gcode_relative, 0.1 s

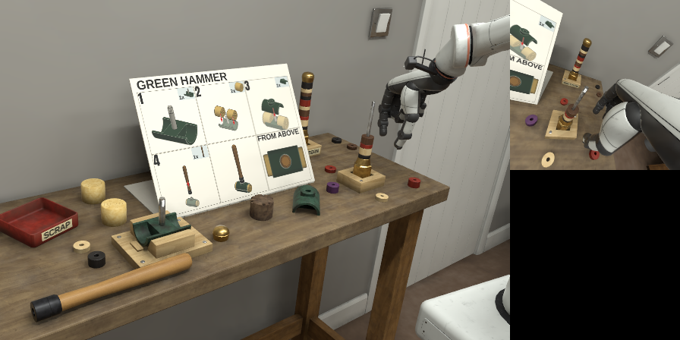R 569 -43 131, 6 10 -99, 98 -19 4, 33, tips 21 29 176, 22 105 178, 9 62 105, -14 57 93, -30 55 85. Base. Camera -366 848 561, 80 -44 -41, -45 -89 7

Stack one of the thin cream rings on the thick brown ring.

G91 G1 X-5.4 Y-0.3 Z-1.0 A-0.4 B0.1 C-3.5 S35.7
M100 (thumb) -0.1 -1.3 0.0
M100 (index) 0.0 1.6 0.0
